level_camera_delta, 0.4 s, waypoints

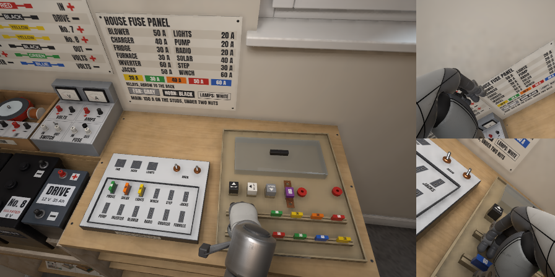R 55 669 243, 0 100 0, 9 0 100, 27, tips 15 29 134, 26 72 135, 7 72 136, -11 43 71. L -246 92 437, 0 100 0, -2 0 -100, 104, tips 9 10 133, 25 -112 135, 7 -113 135, -11 -113 131. Base. Camera 711, -2 76 65, 100 3 0

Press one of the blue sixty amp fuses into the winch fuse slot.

R500500500500498500494t500503500i500499500m500497500r500500500 L500500500500500500500 B500501500
